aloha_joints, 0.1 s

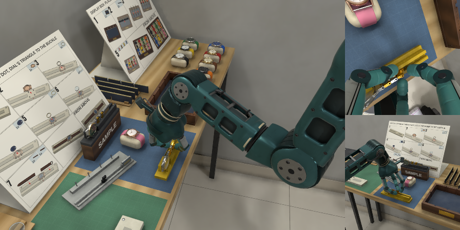R joints 15 2 104 13 -78 117, 441 -128 47, 4 -40 -92, -75 -62 24, 18, tips 0 -17 153, 15 9 153, -15 9 152. Torso joints 779. Base. Camera 166 464 665, 33 -71 -63, -91 -43 0
[0.261, 0.041, 1.821, 0.232, -1.365, 2.040, 0.12, 0.000, -0.017, 0.153, 0.015, 0.009, 0.153, -0.015, 0.009, 0.152, 0.779, 0.000, 0.000, 0.000]

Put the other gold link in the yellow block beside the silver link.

[0.262, 0.041, 1.817, 0.233, -1.361, 2.038, 0.06, 0.000, -0.011, 0.153, 0.010, 0.006, 0.153, -0.011, 0.007, 0.152, 0.779, 0.000, 0.000, 0.000]
